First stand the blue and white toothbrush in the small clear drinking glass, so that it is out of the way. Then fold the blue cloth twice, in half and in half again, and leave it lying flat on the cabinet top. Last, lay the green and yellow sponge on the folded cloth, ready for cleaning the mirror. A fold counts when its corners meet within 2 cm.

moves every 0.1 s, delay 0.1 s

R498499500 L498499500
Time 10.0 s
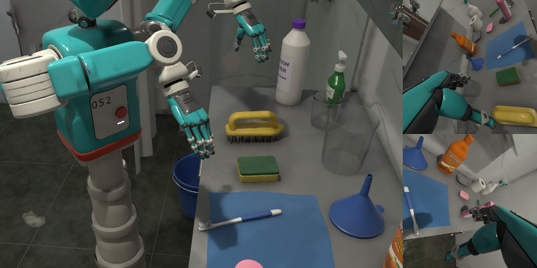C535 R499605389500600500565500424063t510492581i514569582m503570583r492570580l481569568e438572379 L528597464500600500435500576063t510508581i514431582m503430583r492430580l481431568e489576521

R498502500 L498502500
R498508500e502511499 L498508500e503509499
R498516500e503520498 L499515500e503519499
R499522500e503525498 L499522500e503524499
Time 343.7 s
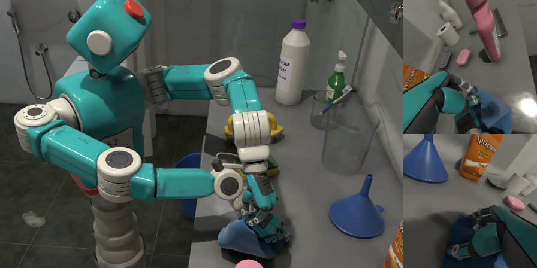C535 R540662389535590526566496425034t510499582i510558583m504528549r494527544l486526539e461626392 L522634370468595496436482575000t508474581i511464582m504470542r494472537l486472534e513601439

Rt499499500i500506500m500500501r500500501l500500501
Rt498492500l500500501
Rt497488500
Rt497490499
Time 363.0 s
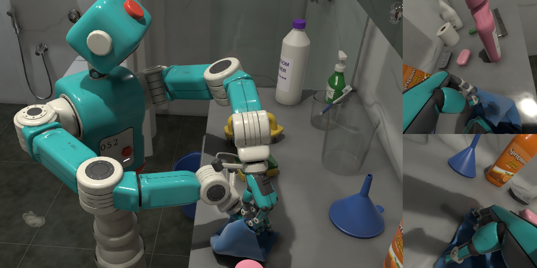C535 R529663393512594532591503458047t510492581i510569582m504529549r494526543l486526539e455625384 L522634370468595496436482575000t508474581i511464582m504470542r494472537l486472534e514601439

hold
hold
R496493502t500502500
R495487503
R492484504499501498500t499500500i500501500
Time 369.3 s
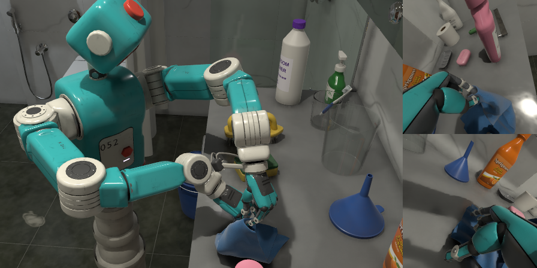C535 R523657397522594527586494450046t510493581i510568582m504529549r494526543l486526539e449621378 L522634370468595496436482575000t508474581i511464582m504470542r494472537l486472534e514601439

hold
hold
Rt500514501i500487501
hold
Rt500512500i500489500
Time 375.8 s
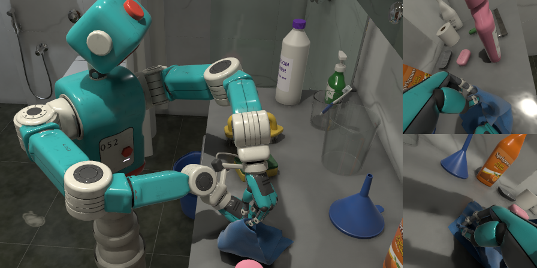C535 R526662394523594526586493449000t510528581i514536582m505530541r493528537l486528534e450624379 L522634370468595496436482575000t508474581i511464582m504470542r494472537l486472534e514601439

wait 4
R499500501t502509496
R500499500t501501499i498496498m500499503r500499502l501499501
R501499499t500492501i497505501m500499505r500497504l500499503
R502499498t501490501i497508501r500499503l500499505
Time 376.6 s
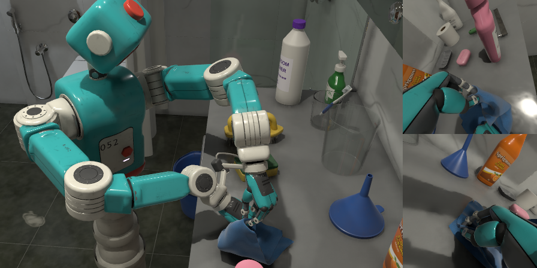C535 R526662394523594526586493449000t509528581i513536582m505530542r493528538l486527534e451624379 L522634370468595496436482575000t508474581i511464582m504470542r494472537l486472534e513601439

R502499498t501486501i497514501m499500504r500500502
R501499499t500486500i498509500m499500503r500500501
Rt500488500m500500501r500500501
Rt499491500i500501500m500500501r500500501
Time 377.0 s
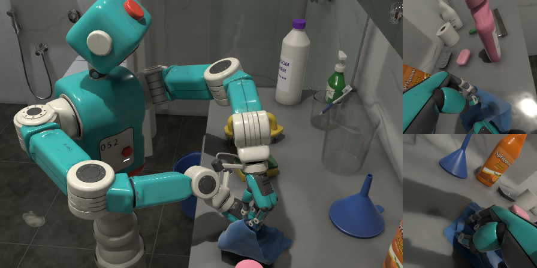C535 R528662393523594526586493449012t511516582i510547583m504529548r493527541l486526539e451624380 L522634370468595496436482575000t508474581i511464582m504470542r494472537l486472534e513601439

R498500501m500500501r500500501
Rt499499500i500499500r500500502
Rt500509500i501493499r500500501
Rt500515498i501488497m500500498r500500499l500500499
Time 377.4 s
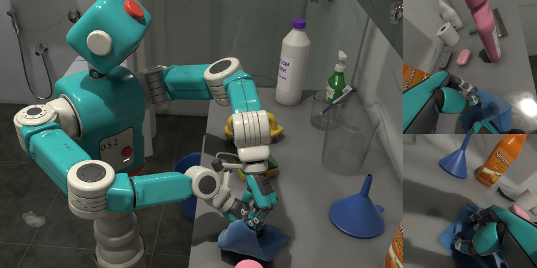C535 R528662393523594526586493449018t511510581i510548583m504529549r494527543l486526539e451624380 L522634370468595496436482575000t508474581i511464582m504470542r494472537l486472534e514601439

Rt501516497i502487496r500500498l500500498
Rt500511498i501492498m500500498
Rt500503500i500499501m500500498r500500498
Rt499499501i499502502m500500498l500500498
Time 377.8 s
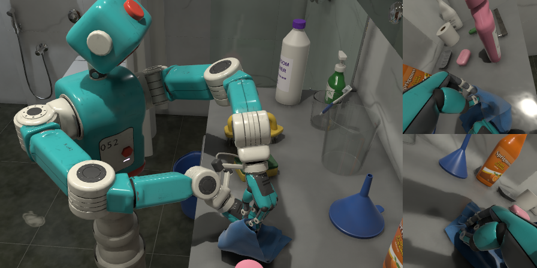C535 R528662393523594526586493449000t511525580i511536580m504529547r494527541l486526537e451624380 L522634370468595496436482575000t508474581i511464582m504470542r494472537l486472534e513601439

Rt499498501m500500498
Rr500501499l500500499
Rt500498501i500501501m500500501r500501500l500500501
Rr500500501
R499500500t500496501i500504501
R500500500501500501500t499494501i499506501m500500502r500500501l501499502
R500500500t499487501i499513500m500499502r500500503l501499503
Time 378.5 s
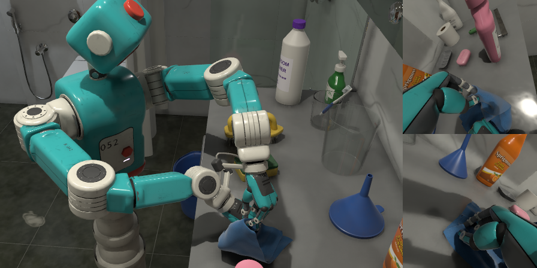C535 R528662393523594526586493449002t511522581i511539583m504529546r494527540l486526537e452624380 L522634370468595496436482575000t508474581i511464582m504470542r494472537l486472534e514601439

R500499500t499493501i499506500m500500502r500500501l500500501
R500500500500499501500t499485500i500511500r500500501l500500501
R500500500t499490500i500503500m500500501r500500501
R500500500501500501500t499483499i500509500m500500501
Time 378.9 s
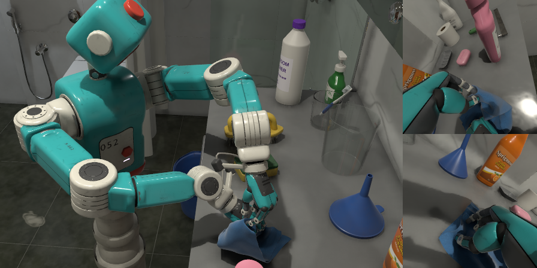C535 R529662392522594527586495449015t511515582i510549583m504529548r494527542l486526539e453624381 L522634370468595496436482575000t508474581i511464582m504470542r494472537l486472534e513601439

R500500501501500501500t499485499i500507500
Ri500507499
Ri500505499
R498500500t499505501i500496500
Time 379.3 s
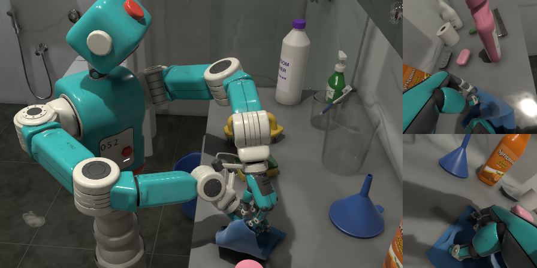C535 R529662392520594528586496450035t510498581i510558583m504529549r494527543l486525539e453624382 L522634370468595496436482575000t508474581i511464582m504470542r494472537l486472534e514601439

Rt500515501i501489500m500500499r500500499l500501499
Rt500521500i501484499m500500498r500500498l500500498
Rt500519499i501487499
Rm500500498r500500498l501500498
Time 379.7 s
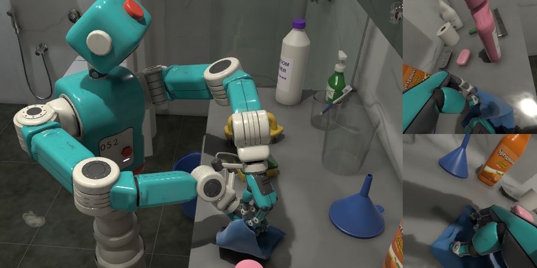C535 R529662392520594528586496450021t511507582i511549582m504529548r494527542l486526538e453624382 L522634370468595496436482575000t508474581i511464582m504470542r494472537l486472534e514601439

Ri500496500m500500498r500500498
Rm500500498
Rm500500498l500501499
Rm500500499
Rt499500500i499500500m500500501l500501500
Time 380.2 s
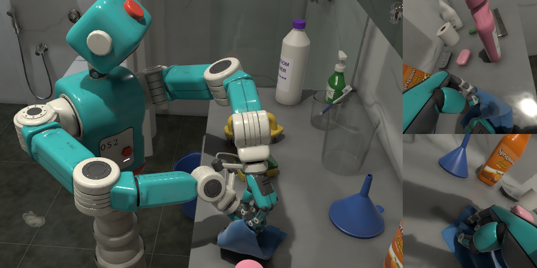C535 R530662392520594528586496450006t511519581i511541582m504529544r494527540l486527536e453624382 L522634370468595496436482575000t508474581i511464582m504470542r494472537l486472534e513601439

R500499500t499494502i499507502r500500501l500500501
R501499499t499482502i499519502m500500503r500500502
R502500498500500501500t500475500i500526500m500500503r500500502
R502501498t499476498i500521498m500500503r500500502l500500501
R502501499t498481496
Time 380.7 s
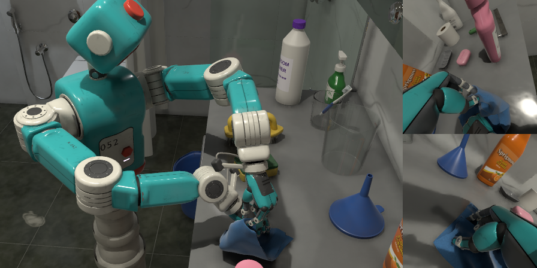C535 R531662391520594528586497450028t512506584i510559584m504528547r494527541l486527537e455624383 L522634370468595496436482575000t508474581i511464582m504470542r494472537l486472534e514601439

R501501500500499500500t497488496r500500501l500500501
R500500500t498492497r500500501l500500501
R499500501500500500500l500499502
R498500501t499502500
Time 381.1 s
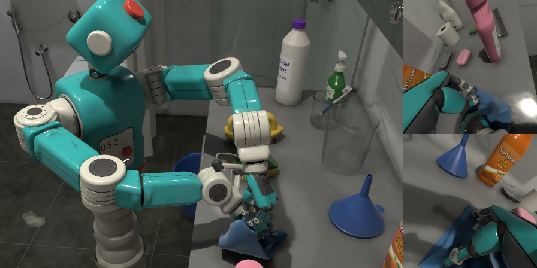C535 R532663391519594528587497451051t510487579i510568582m504528549r494527543l486527538e456625385 L522634370468595496436482575000t508474581i511464582m504470542r494472537l486472534e514601439

Rt500505502i500502499
Rt500506502
Rt501504502i500502499
Rt500504501i500503499
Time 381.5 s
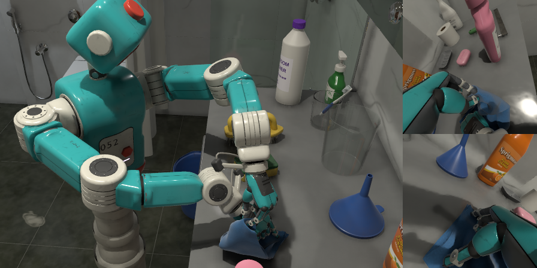C535 R532663391519594528587497450050t509489580i510568582m504528549r494527543l486526539e456625385 L522634370468595496436482575000t508474581i511464582m504470542r494472537l486472534e513601439

Rt500504501
hold
hold
R497493501499502498500i500499500
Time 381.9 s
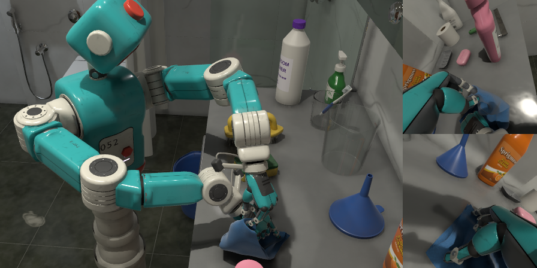C535 R532663391519594528587498450048t510492581i510571581m504528549r494527543l486526539e456625385 L522634370468595496436482575000t508474581i511464582m504470542r494472537l486472534e513601439

R496487502498504496500t500503501
R493484504498504496500t500501500
R489484507499504496500t500499500
R484485510500504497500t500498500
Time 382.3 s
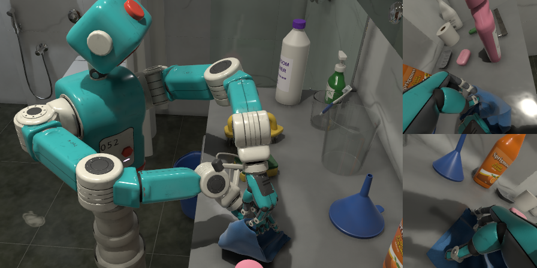C535 R531659391524594525584493447045t510494582i510570581m504528549r494527543l486526539e454622383 L522634370468595496436482575000t508474581i511464582m504470542r494472537l486472534e514601439

R481487513501503498500
R482489513501502498500
R485492511501502498500
R491495506
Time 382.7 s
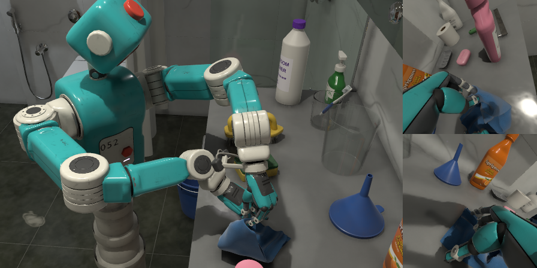C535 R525653396528593525581490443047t510492581i510570581m504528549r494527543l486526539e450619379 L522634370468595496436482575000t508474581i511464582m504470542r494472537l486472534e514601439

hold
R498499501
hold
hold
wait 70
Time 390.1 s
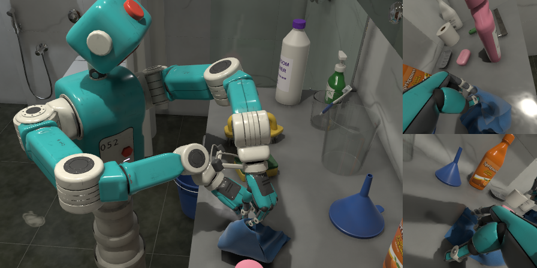C535 R523652397529592525581490442047t510493581i510570581m504528549r494527543l486526539e448618378 L522634370468595496436482575000t508474581i511464582m504470542r494472537l486472534e514601439

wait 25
R494498503502504500500t500512501i500486502e498497499
R488496505504508500500t500514501i500483502
R483495507505512499500t500513500i500485500
R479494508505515498500t500509500i500490500
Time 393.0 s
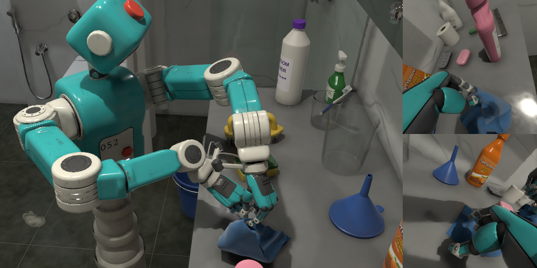C535 R521651398532591526576492435029t510504582i510556583m504528549r494527543l486526539e448617377 L522634370468595496436482575000t508474581i511464582m504470542r494472537l486472534e514601439

R477494506506517498500t500508500i500496500
R478496502506518498500t500501500i500495500
R480499499505518497500t501515497i502481495m500500498r500500499l500500499
R482500498505518497500t500501500i500498500m500501500r499500500l501500500
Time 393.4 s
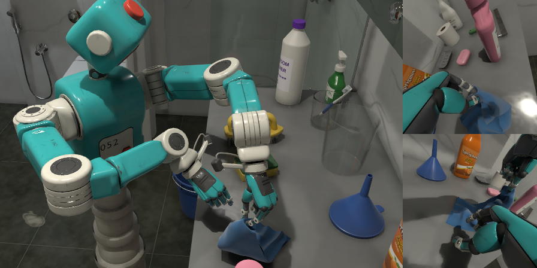C535 R512649400541588524557496418017t510511582i510548583m504528549r494527543l486526539e445617375 L522634370468595496436482575000t508474581i511464582m504470542r494472537l486472534e514601439

R484500497505517497500t501515496i502488496m500500499r500500499l500500499
R485499496504515497500t499496501i499510502m500500501r500500501l500500501
R488499497502511498500i499508501
R492500499501507499500
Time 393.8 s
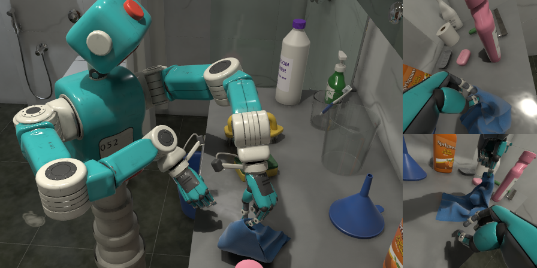C535 R506649398550584519536500407006t510519581i511542582m504529548r494527543l486526539e443618374 L522634370468595496436482575000t508474581i511464582m504470542r494472537l486472534e513601439

R496500500501504499500
hold
hold
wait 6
R502501501497500501500 L499499502
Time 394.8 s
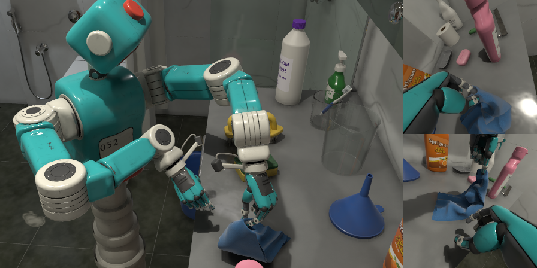C535 R505649397552584518532500405015t510514582i510548583m504529549r494527544l486526540e442618374 L522634370468595496436482575000t508474581i511464582m504470542r494472537l486472534e513601439

R505502502493501501500 L500498502
R507504502488502501500 L502496503
R509505503485502501500 L504495503
R510505503483502501500 L505494503
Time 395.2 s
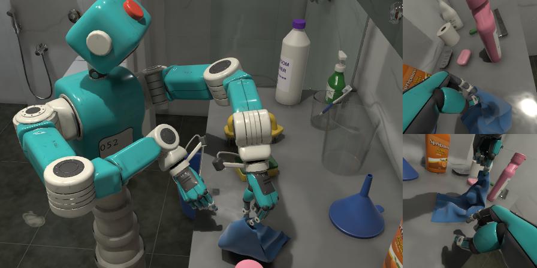C535 R507650397551586509530492405015t510514582i510548583m504529549r494527544l486526540e446618376 L522633371468595496436482575000t508474581i511464582m504470542r494472537l486472534e513601439

R510506503482502501500 L505494503
R509506502482502502500 L504493503
R509506502482502502500e517506517 L503494503
R509506502484502501500e514513515 L503495503
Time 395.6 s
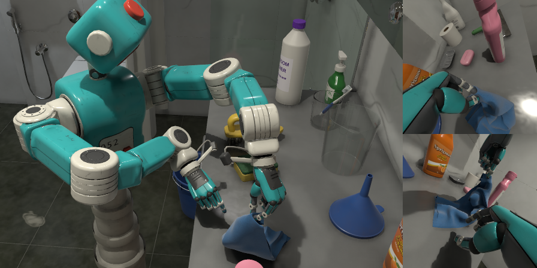C535 R512653398549586485528468409015t510514582i510548583m504529549r494527544l486526540e454618383 L525631371468595496436482575000t508474581i511464582m504470542r494472537l486472534e513601439

R508505502487501501500e510514512 L502496503
R505504502491501501500e506511508 L500497503
R502503501494501500500e504508506 L499498503
R500501500497500500500
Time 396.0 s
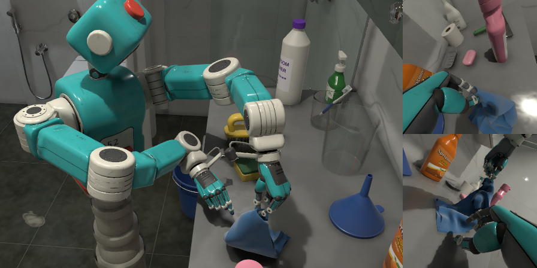C535 R516655398547582468527452417015t510514582i510548583m504529549r494527544l486526540e459622388 L527629372468595496436482575000t508474581i511464582m504470542r494472537l486472534e513601439

hold
hold
hold
hold
R498499500500498501500t500495500i500504500
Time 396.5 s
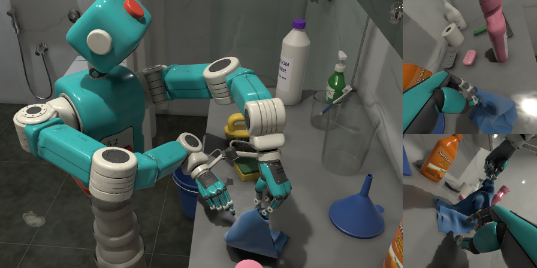C535 R516656398546582465527450418015t510514582i510548583m504529549r494527544l486526540e459623389 L527629372468595496436482575000t508474581i511464582m504470542r494472537l486472534e513600439

R498498500500496504500e496504495
R498497499499493507500
R499496498499490510500e492502490 L497499501
R500496497500488512500e492495490
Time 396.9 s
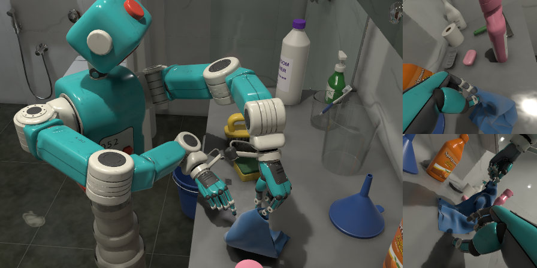C535 R516655398543585468537451421021t510509582i510552583m504529549r494527544l486526540e458623387 L527629372468595496436482575000t508474581i511464582m504470542r494472537l486472534e513601439

R500496497500487513500e493485492
R499495497499486513500e494483493
R499496498499486513500e494487494 L498500502
R500496498500486514500
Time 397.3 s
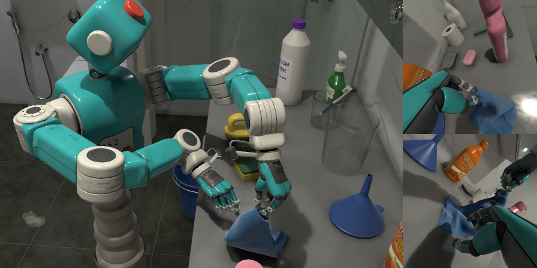C535 R516654396531591474560460431022t509509582i510552583m504529549r494527544l486526540e455619384 L527629372468595496436481575000t508474581i511464582m504470542r494472537l486472534e513601439

R500495499500487514500
R500496499499487513500
R500496498499486513500e496498496
R500497497500486513500
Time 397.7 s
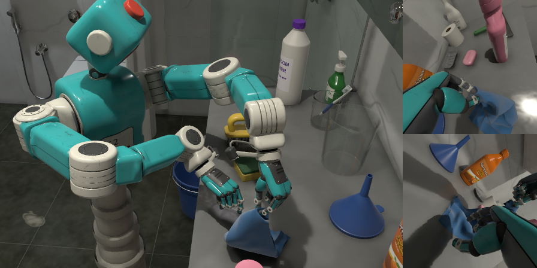C535 R517653396517596478579474445022t509509582i510552583m504529549r494527544l486526540e453614382 L527629372468595496436482575000t508474581i511464582m504470542r494472537l486472534e513601439

R500498497500487513500
R500498498499486513500
R500498498498486511500
R500498497494486505500
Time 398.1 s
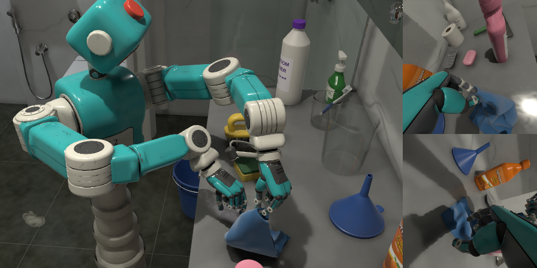C535 R517652395502598479592490463022t509509582i510552583m504529549r494527544l486526540e453613382 L527629372468595496436482575000t508474581i511464582m504470542r494472537l486472534e513601439

R499499496491485500500
R498500496490484497500
R498500496490484496500
R499500496490484496500
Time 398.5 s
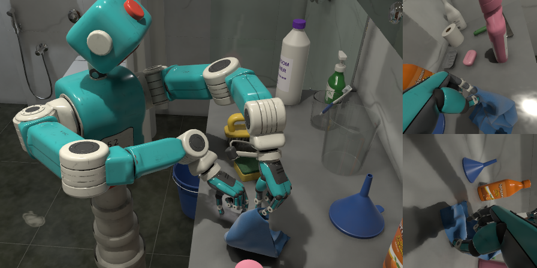C535 R517652393508595468598487486022t509509582i510552583m504529549r494527544l486526540e451612380 L527629372468595496436482575000t508474581i511464582m504470542r494472537l486472534e513601439

R500500496490484496500
R500500496490485496500
R499501496489485496500
R499501495489484496500
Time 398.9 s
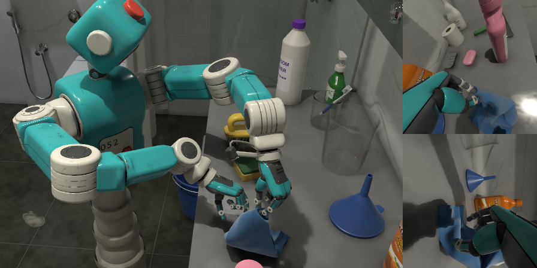C535 R518652390522588458598481511022t509509582i510552583m504529549r494527544l486526540e447612378 L527629372468595496436482575000t508474581i511464582m504470542r494472537l486472534e513601439

R499501495490484496500
R500501495490485496500e494500496
R500501495491485497500
R500501496492488498500
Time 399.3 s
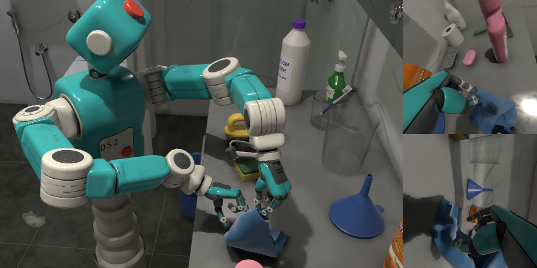C535 R519652388537579452591479536022t509509582i510552583m504529549r494527544l486526540e444613375 L527629372468595496436482575000t508474581i511464582m504470542r494472537l486472534e513600439

R500501497494491498500
R500501499496494498500
R500500499498496499500
hold
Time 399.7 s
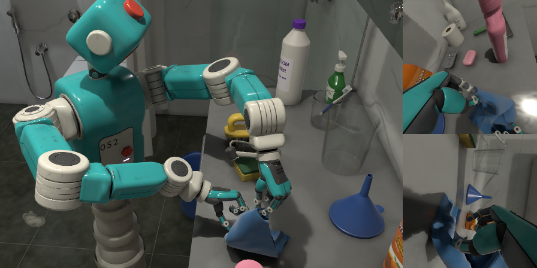C535 R520653386545575451585480549022t509509582i510552583m504529549r494527544l486526540e442613374 L527629372468595496436482575000t508474581i511464582m504470542r494472537l486472534e513600439

hold
hold
R499497502500504500500t501499500i500501500
R500494502499508500500
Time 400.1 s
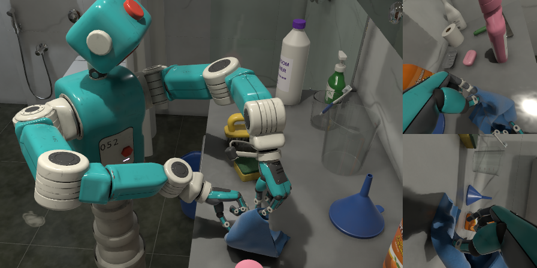C535 R520653386545574451585480549022t510509582i510552583m504529549r494527544l486526540e442613374 L527629372468595496436482575000t508474581i511464582m504470542r494472537l486472534e513600439

R501491502499513501500t500499500i500501500
R501489501499516502500
R501490501499516502500
R501492500499515501500
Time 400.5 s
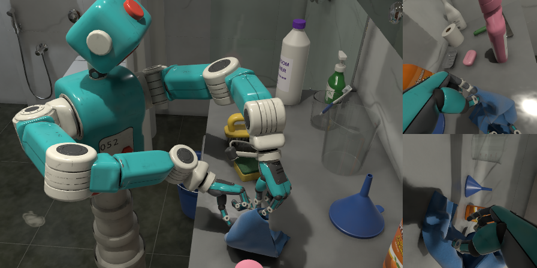C535 R521649386534574442593483532023t510508582i510553583m504529549r494527544l486526540e446610377 L527629372468595496436482575000t508474581i511464582m504470542r494472537l486472534e513600439

R501493498500512501500
R501494496500507501500
R503496494500503500500
R504498493
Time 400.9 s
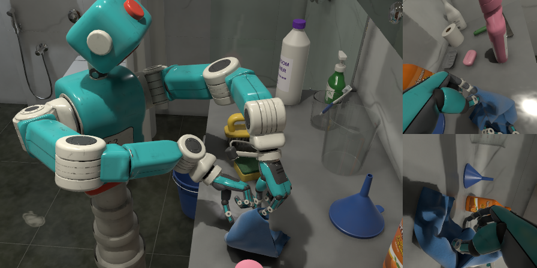C535 R522646385524575438597484518023t510508582i510553583m504529549r494527544l486526540e449608380 L527629372468595496436482575000t508474581i511464582m504470542r494472537l486472534e513600439

R504500492
R504500492
hold
R499499499
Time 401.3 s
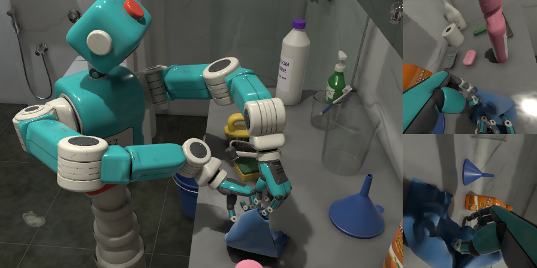C535 R524646382524575438597484518023t510508582i510553583m504529549r494527544l486526540e450609380 L527629372468595496436482575000t508474581i511464582m504470542r494472537l486472534e513600439

hold
hold
R497501504495501500500
R496503508491502501500
R497504510487503502500
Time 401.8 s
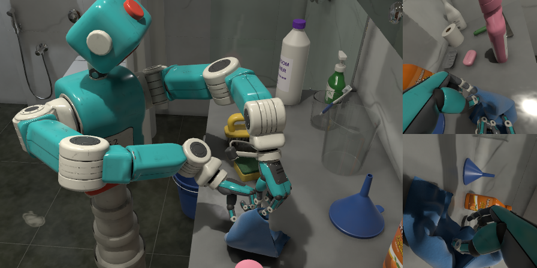C535 R524647382523572434597485518023t510508582i510553583m504529549r494527544l486526540e450609381 L527629372468595496436482575000t508474581i511464582m504470542r494472537l486472534e513600439

R499504510484504502500
R501504508482504502500e515508514
R502503505482504502500e515511514
R504503504482504502500e514514514
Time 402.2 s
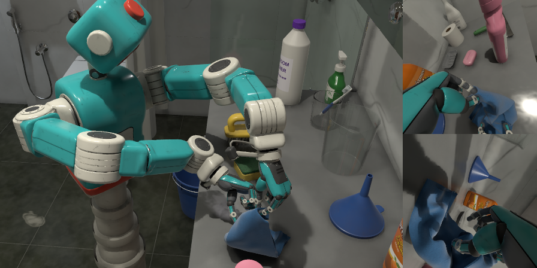C535 R524648385517555418598492515023t510508582i510553583m504529549r494527544l486526540e456610386 L527629372468595496436482575000t508474581i511464582m504470542r494472537l486472534e513601439

R505503504482504502500e514517514
R505502504483503502500e511518514
R504501502486503502500e509516512
R502501501490502501500e507514509
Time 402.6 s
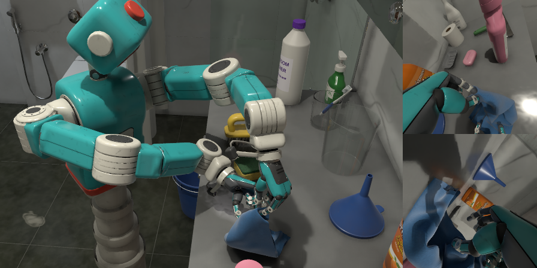C535 R527649386511533406599498511023t510508582i510553583m504529549r494527544l486526540e461616392 L527628372468595496436482575000t508474581i511464582m504470542r494472537l486472534e513601439

R500501501493501501500
hold
hold
hold
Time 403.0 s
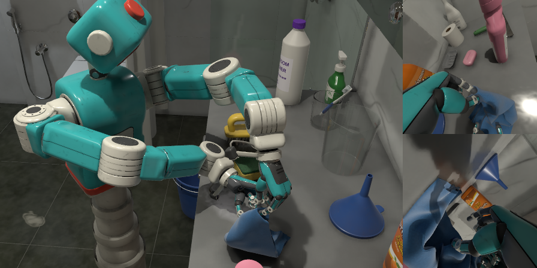C535 R528649386509526404600500510023t510508582i510553583m504529549r494527544l486526540e463619394 L527629372468595496436482575000t508474581i511464582m504470542r494472537l486472534e513601439

hold
R497500500
hold
hold
R498499500
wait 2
R500500496500503500500e501508502
R502501491500505499500e502513503
